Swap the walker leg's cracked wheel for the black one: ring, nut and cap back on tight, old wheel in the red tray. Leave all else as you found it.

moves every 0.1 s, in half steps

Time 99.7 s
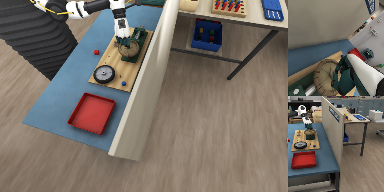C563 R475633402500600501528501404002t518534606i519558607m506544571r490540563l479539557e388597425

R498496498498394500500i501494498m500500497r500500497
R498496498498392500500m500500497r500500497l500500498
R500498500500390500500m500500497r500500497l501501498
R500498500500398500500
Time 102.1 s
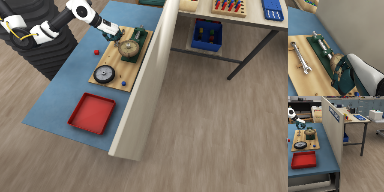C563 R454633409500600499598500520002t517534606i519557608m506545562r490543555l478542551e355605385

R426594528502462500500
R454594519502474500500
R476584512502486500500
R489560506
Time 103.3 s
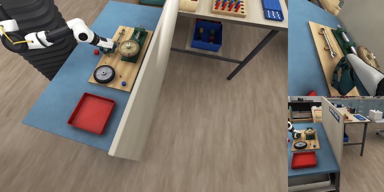C563 R443659413500600500592500540002t517534606i519558608m506545562r490543555l478542551e342611388

Rt500497500i500502500
Rt500495502i500505500
Rt499489500i499512499m500499503r500499502l500499501
Rt499491499i498513500m500499506r500498506l500500503
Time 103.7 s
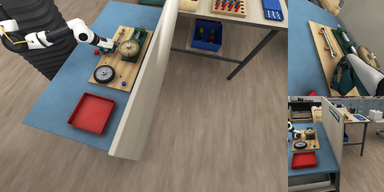C563 R443659413500600500592500540011t517528607i518564608m506545563r490543556l478542551e342611388

Rt499493499m500500507r500499504l500499503
Rt500498500m500500506r500497504l501498506
Rm500500505r500498504
Rm500499504l500500503
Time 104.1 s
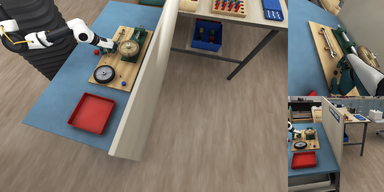C563 R443659413500600500592500540021t517522606i517573608m506544571r490539562l479539557e342611388

R500490502r500500502l500500502
R500476502r500500502
R502454500
R507430497r500501501
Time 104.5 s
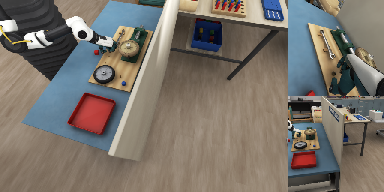C563 R443654413500600500592500540021t517522606i517573608m506543574r490539565l479539559e343609385

R521410493r500501501
R545398487
R572402480
R594420473
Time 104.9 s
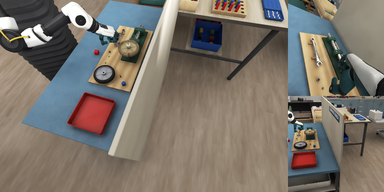C563 R452635410501600500592500540021t517522606i517573608m506543574r490540566l479539559e354602379

R603444469
R600464470
R581482475
R554492483
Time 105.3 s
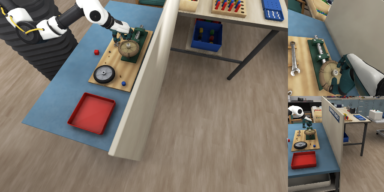C563 R473627403500600500591500540021t517522606i517573608m506543574r490540566l479539559e374597387

R526496490
hold
hold
hold
